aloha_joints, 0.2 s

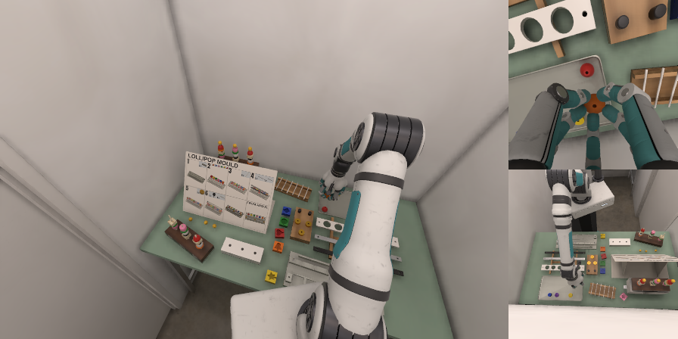R joints 27 43 96 0 40 -24, 567 -256 93, 1 0 -100, 100 -6 1, 23, tips 0 -19 146, 21 -7 146, 12 17 146, -11 15 146, -17 -6 145. Torso joints 780. Base. Camera 23 173 878, 69 -10 -72, -14 -99 0
[0.471, 0.758, 1.672, 0.007, 0.705, -0.412, 0.15, 0.000, -0.019, 0.146, 0.021, -0.007, 0.146, 0.012, 0.017, 0.146, -0.011, 0.015, 0.146, -0.017, -0.006, 0.145, 0.780, 0.000, 0.000, 0.000]

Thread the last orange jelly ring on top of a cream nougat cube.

[0.436, 0.631, 1.833, 0.007, 0.674, -0.395, 0.06, 0.000, -0.010, 0.141, 0.006, -0.002, 0.139, 0.003, 0.004, 0.138, -0.002, 0.002, 0.138, -0.004, -0.001, 0.138, 0.780, 0.000, 0.000, 0.000]
